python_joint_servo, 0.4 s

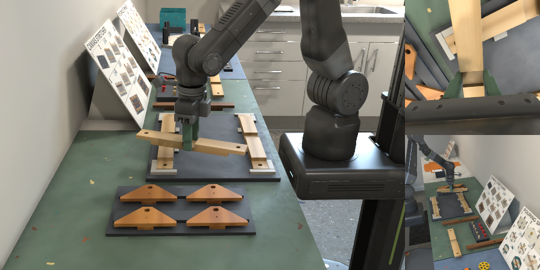R joints -24 29 104 -1 47 45, 450 104 931, 1 -1 -100, -34 -94 1, 39. Torso joints 455. Base. Camera 477 1069 1396, -5 -91 -42, -100 5 2
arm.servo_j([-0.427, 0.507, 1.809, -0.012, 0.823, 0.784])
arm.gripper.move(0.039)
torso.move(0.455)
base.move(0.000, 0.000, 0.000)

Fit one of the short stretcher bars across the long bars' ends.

arm.servo_j([-0.514, 0.468, 1.950, -0.002, 0.725, 0.558])
arm.gripper.move(0.029)
